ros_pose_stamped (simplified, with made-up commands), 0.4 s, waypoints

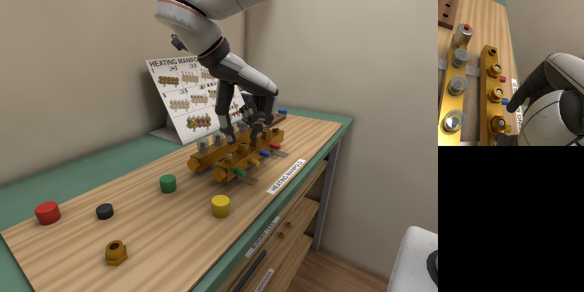R 533 71 112, 0 0 -100, -39 -92 0, 22, tips 21 37 176, 22 98 178, 9 62 104, -14 57 93, -30 56 84. Base. Camera 209 499 321, 63 -66 -41, -73 -68 -2
pose: {position: {x: 0.5330, y: 0.0706, z: 0.1120}, orientation: {x: -0.980, y: 0.197, z: -0.002, w: 0.002}}
gripper: {position: 0.0218}
thumb: {thumb_x: 0.0213, thumb_y: 0.0368, thumb_z: 0.1763}
index: {index_x: 0.0216, index_y: 0.0977, index_z: 0.1780}
middle: {middle_x: 0.0090, middle_y: 0.0620, middle_z: 0.1043}
ring: {ring_x: -0.0140, ring_y: 0.0568, ring_z: 0.0926}
little: {little_x: -0.0305, little_y: 0.0555, little_z: 0.0843}
base: {forward: 0.0000, left: 0.0000, turn_left: 0.000}

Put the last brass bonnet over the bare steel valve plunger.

pose: {position: {x: 0.5294, y: 0.1481, z: 0.1292}, orientation: {x: -0.995, y: -0.103, z: 0.002, w: 0.001}}
gripper: {position: 0.0213}
thumb: {thumb_x: 0.0212, thumb_y: 0.0360, thumb_z: 0.1763}
index: {index_x: 0.0216, index_y: 0.0961, index_z: 0.1780}
middle: {middle_x: 0.0090, middle_y: 0.0621, middle_z: 0.1055}
ring: {ring_x: -0.0140, ring_y: 0.0568, ring_z: 0.0938}
little: {little_x: -0.0303, little_y: 0.0555, little_z: 0.0844}
